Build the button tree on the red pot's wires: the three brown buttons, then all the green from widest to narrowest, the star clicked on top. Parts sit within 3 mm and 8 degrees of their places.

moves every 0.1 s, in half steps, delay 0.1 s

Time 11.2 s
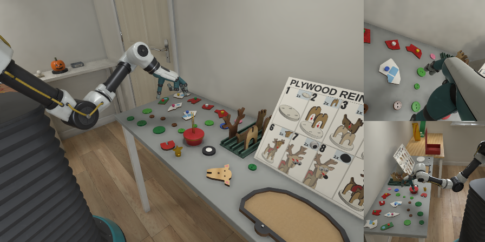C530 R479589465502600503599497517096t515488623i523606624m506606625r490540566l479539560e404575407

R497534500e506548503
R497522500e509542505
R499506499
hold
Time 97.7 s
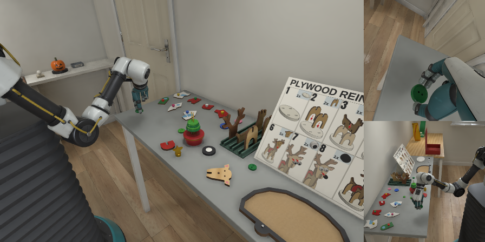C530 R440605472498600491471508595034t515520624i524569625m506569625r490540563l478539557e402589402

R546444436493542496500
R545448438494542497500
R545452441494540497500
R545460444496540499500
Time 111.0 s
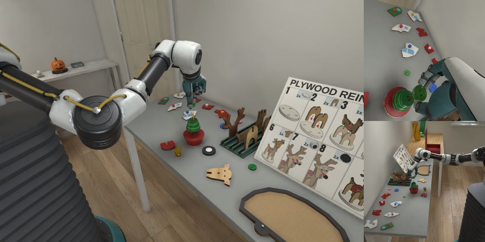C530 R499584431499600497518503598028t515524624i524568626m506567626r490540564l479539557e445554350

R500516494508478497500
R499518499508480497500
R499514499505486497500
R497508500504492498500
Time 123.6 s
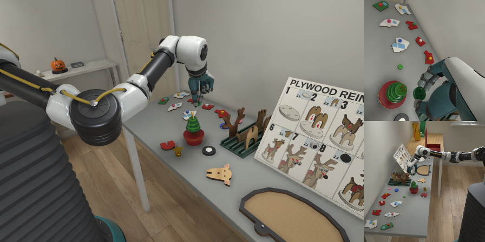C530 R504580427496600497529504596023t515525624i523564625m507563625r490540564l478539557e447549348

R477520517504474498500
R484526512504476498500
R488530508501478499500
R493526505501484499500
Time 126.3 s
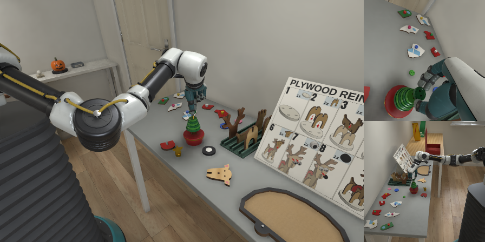C530 R500591430500600500507500600023t515525624i523564625m507563625r490540564l478539557e444556351

R496526499
R496520499t500502500
R496512499t500501500i500499500m500499500
R497502500t500499500i500501500m500501500
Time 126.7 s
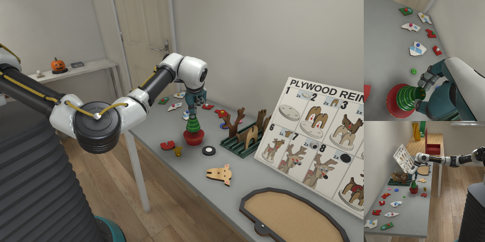C530 R500595430500600500507500600023t515525624i523564625m507563625r490540564l478539557e443558352

Rt500497500i500504500m500504500
Rt500495500i500506500m500506500
Rt500496500i500506500m500507500
Rt501500500r500500501l500500501
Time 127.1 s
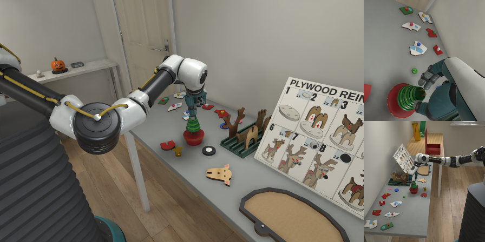C530 R500596430500600500507500600030t515522625i524567625m507566625r490540564l478539557e443558352

Ri500502500r500500502l500500502
Rt500502500
Rl501500501
hold
Rr500500501
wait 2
R497482500
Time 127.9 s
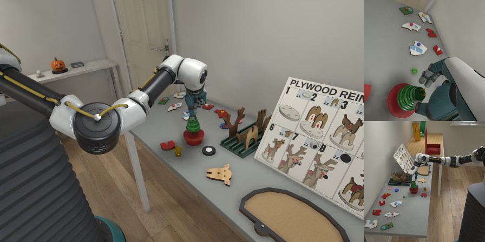C530 R500596430500600500507500600034t515522625i524571625m507571625r490540566l479539559e443558352

R497466500
R501452501
R507454501501502499500
R522474506503502497500
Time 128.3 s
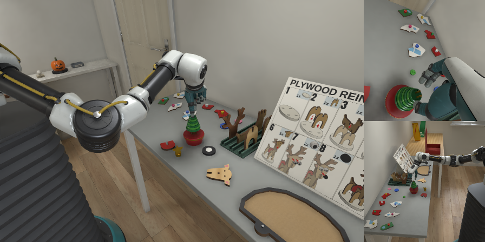C530 R500591430500600500507500600034t515522625i524571625m507571625r490540566l479539559e444556351

R536504511504502496500
R548538521504498496500
R549562535504496496500
R534576552503492497500
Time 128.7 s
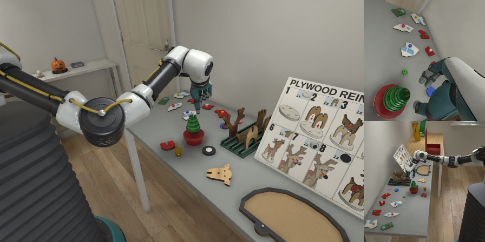C530 R507591432502600502508498600034t515522625i524571625m507571625r490540566l479539559e445558359

R512580564499486499500
R487574574497480500500
R469566580496478502500
R458554577494476500500
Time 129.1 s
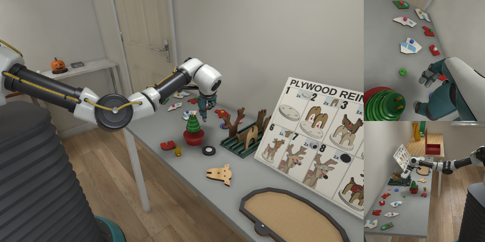C530 R511607444501600503499497600034t515522625i524571625m507571625r490540566l479539559e443563381

R454542569494476500500
R465532549497482500500
R478524528499490499500
R488514511
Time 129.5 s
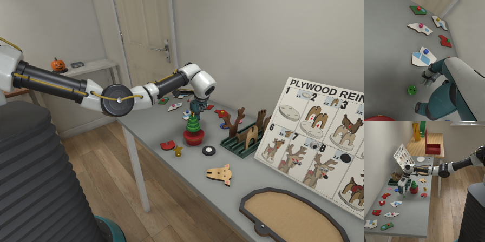C530 R504616457500600500484500599034t515522625i524571625m507571625r490540566l479539559e440561398

hold
R496496499500500500500
hold
R496496499
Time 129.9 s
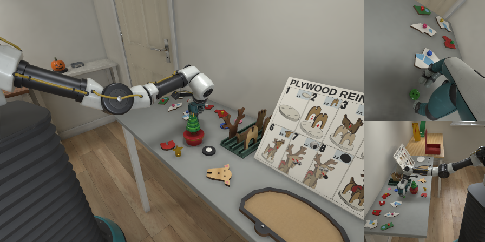C530 R503619459501600500483500598034t515522625i524571625m507571625r490540566l479539559e439561399

hold
R496500499
R497508497503500500500
R497516497504500501500
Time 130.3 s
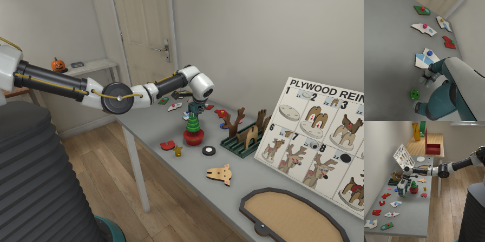C530 R503619459500600500483501598034t515522625i524571625m507571625r490540566l479539559e439561400

R496520496
R496516499
R494514500
R496506499
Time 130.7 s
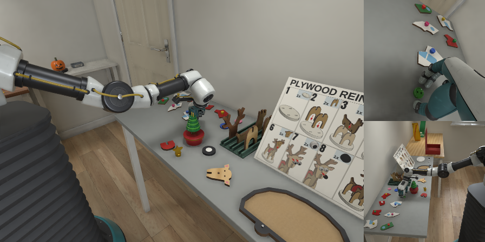C530 R503623459500600501483499598034t515522625i524571625m507571625r490540566l479539559e440559401

R494502497
Rt500505500i500495500m500495500
hold
R496502499t500505500i500495500m500495500
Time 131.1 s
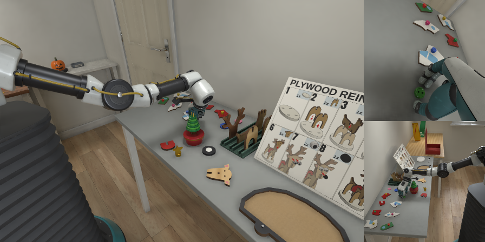C530 R503624459500600501483499598032t515523624i524570625m507570625r490540566l479539559e440559402

R496502499t500506500i500495500m500494500
Rt500506500i500495500
Rt500507500
Rt500506499r500500499
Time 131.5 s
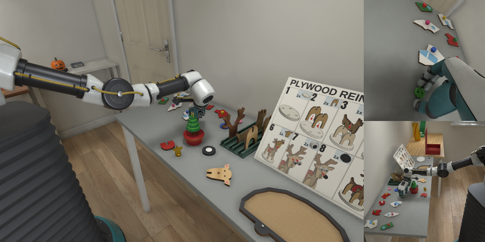C530 R503624459500600501483499598023t515525625i524563626m507563626r490540566l479539559e440558402

Rt500507498i500498499m500498499r500500498l500500499
Rt500507499i501500500m499500500r499500500l500500501
Rt500508499i500501500r500500501l500500501
Rt500505499i500499500m500499500r500501500l500500501
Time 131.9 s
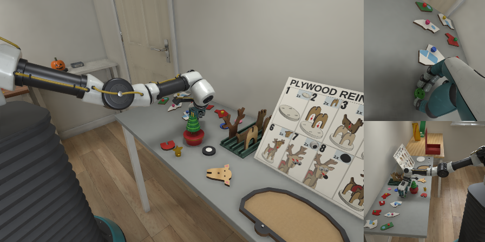C530 R503624458500600501483499598019t515527625i524561625m506561625r490540565l479539559e440558402

Rt500504499l500500499
Rt500504499i499497500r500500498l500500498
Rm500498499r500500498
hold
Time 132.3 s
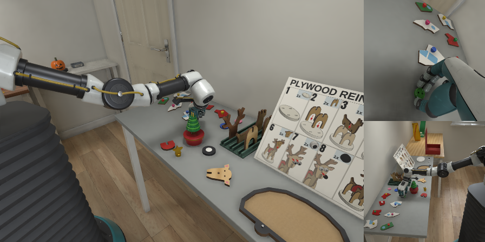C530 R503624459500600501483499598018t515528625i523561626m506561625r490540564l479539558e440558402

Ri500498499m500499500l500500499
R494498500
R494494500
R494484500
R496472499
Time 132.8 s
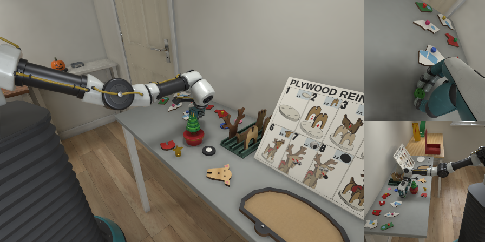C530 R503624459500600501483499598018t515528625i524561625m506561626r490541563l478539557e440558402

R496462496
R496458496
R496464496
hold
